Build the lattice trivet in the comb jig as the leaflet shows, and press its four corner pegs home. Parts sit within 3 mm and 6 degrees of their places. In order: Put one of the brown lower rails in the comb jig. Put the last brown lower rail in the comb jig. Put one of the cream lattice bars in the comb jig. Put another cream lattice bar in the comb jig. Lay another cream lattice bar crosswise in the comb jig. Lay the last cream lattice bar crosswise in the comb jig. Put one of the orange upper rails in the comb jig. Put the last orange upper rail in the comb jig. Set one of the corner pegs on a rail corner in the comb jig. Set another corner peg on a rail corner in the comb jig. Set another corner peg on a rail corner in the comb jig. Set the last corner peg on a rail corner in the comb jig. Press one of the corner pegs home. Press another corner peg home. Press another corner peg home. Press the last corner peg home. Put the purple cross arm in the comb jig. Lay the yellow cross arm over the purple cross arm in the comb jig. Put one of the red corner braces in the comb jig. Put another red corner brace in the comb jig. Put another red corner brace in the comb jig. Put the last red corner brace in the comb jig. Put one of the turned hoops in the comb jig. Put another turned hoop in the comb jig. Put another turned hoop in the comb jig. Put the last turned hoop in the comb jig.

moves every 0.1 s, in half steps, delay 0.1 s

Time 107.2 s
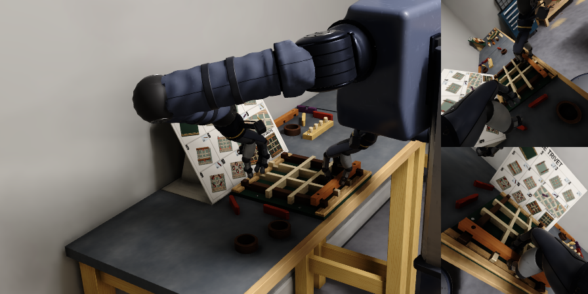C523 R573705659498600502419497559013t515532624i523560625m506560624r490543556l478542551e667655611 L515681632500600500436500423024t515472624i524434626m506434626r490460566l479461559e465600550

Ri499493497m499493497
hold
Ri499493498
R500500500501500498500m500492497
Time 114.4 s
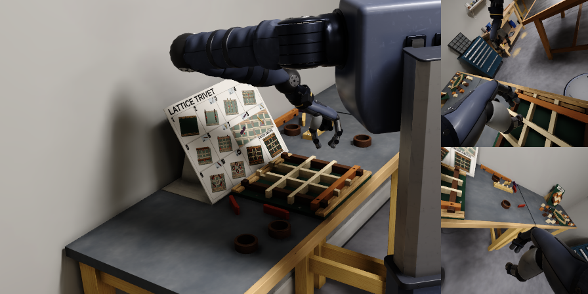C523 R652683676500600500477500597027t515525624i523568625m507568625r490540566l479539560e690656582 L567681671500600500403500478024t515472624i524434626m506434626r490460566l479461559e478600635

B500500418
B500500418
B500500419
B500500421
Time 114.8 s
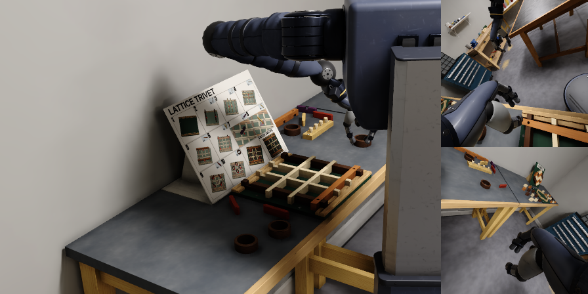C523 R679683656500600500506500600027t515525624i523568625m507568625r490540566l479539560e689656558 L596681676500600500400500506024t515472624i524434626m506434626r490460566l479461559e497600664

B500500423
B500500426
B500500429
B500500433
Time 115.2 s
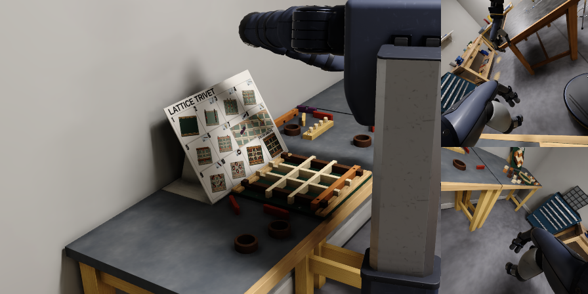C523 R696683635500600500529500596027t515525624i523568625m507568625r490540566l479539560e683656537 L619681674500600500404500529024t515472624i524434626m506434626r490460566l479461559e522600685

B500500438
B500500443
B500500447
B500500453
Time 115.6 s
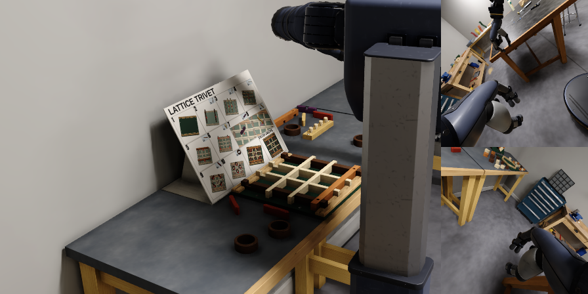C523 R705683616500600500546500589027t515525624i523568625m507568625r490540566l479539560e674656522 L638681668500600500412500547024t515472624i524434626m506434626r490460566l479461559e545600698

R499500502 B500500459
B500500465
L498500501 B500500471
L498500501500498500500 B500500478
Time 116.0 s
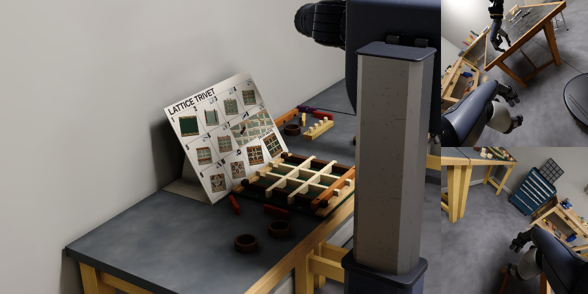C523 R709683604500600500556500583027t515525624i523568625m507568625r490540566l479539560e667656512 L648681663500600500417500556024t515472624i524434626m506434626r490460566l479461559e561600704

B500500485
R498498501 B500500492
B502500498
R499500502 B510500501
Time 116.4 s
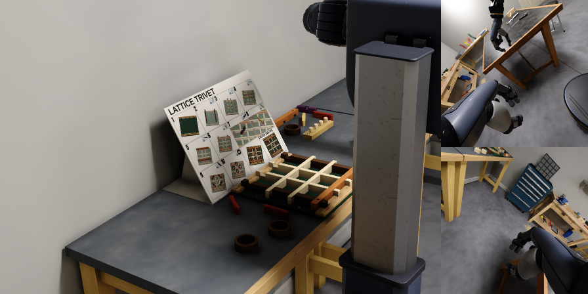C523 R711683598500600500560500580027t515525624i523568625m507568625r490540566l479539560e663656509 L652681660500600500420500560024t515472624i524434626m506434626r490460566l479461559e568600706

B521500501
L505502505 B533500500
B543500500
B551500501
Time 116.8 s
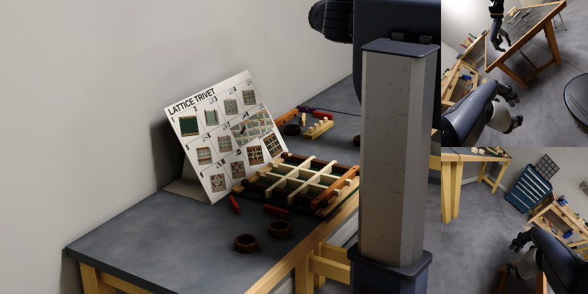C523 R717683606500600501560499580027t515525624i523568625m507568625r490540566l479539560e669656516 L659680668500600500420500560024t515472624i524434626m506434626r490460566l479461559e573600712

B557500501
B562500500
B563500500
B563500500
